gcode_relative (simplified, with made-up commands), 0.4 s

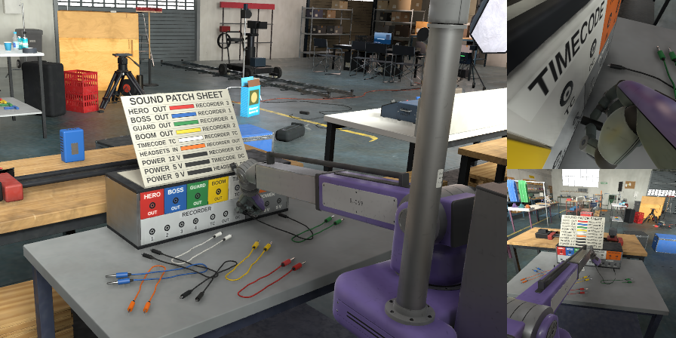R 923 -51 46, 43 30 -85, 12 -95 -27, 0, tips 18 37 104, 19 58 104, 7 32 70, -8 29 64, -17 31 57. Base. Camera -653 910 751, 81 -52 -28, -53 -85 4

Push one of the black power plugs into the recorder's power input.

G91 G1 X5.8 Y1.2 Z-0.2 A0.0 B0.0 C0.0 S0.1
M100 (thumb) 1.2 0.3 -0.5
